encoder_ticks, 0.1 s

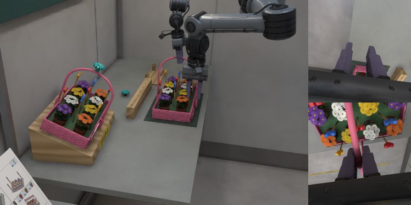R joints 102 5 -117 105 -61 14 9, 353 11 269, -16 0 -99, 0 -100 0, 17. L joints 95 104 -107 133 -82 -9 28, 239 459 282, 0 0 -100, 100 0 0, 30. Torso joints 633. Base. Camera 154 1691 834, 17 -88 -43, -98 -21 3
3209,2099,716,3243,1359,2209,2155,17,3124,3233,835,3562,1117,1945,2372,30,633,0,0,2048

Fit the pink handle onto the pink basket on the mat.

3189,2091,702,3216,1366,2207,2137,0,3124,3233,835,3562,1117,1945,2372,30,633,0,0,2048
